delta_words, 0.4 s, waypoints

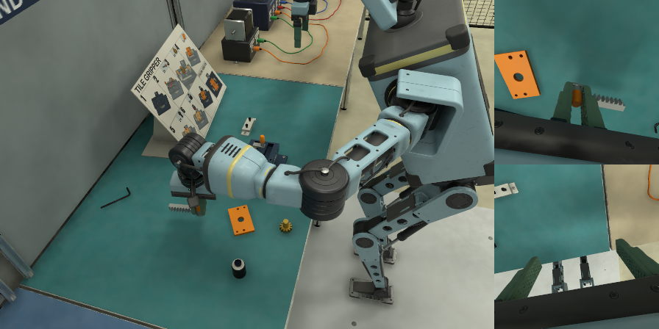R 137 626 1226, 0 100 0, 30 0 95, 110. L -185 802 647, -6 100 1, -99 -6 12, 13. Base. Camera 880, -5 70 71, 100 7 0

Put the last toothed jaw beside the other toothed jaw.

R up 2 tipaway 0 L right 55 up 31 away 34 tipnear 1 cw 30 tipleft 3 close 13
